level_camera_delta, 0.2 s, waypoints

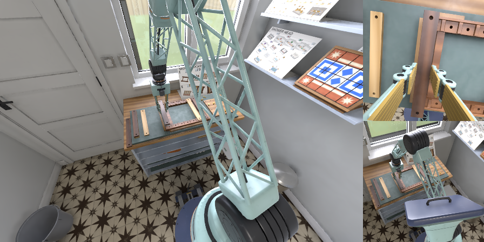R -146 641 712, -2 100 0, 95 2 32, 35. Camera 749, 0 74 68, 100 0 0

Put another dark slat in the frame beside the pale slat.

R550500516500500498465
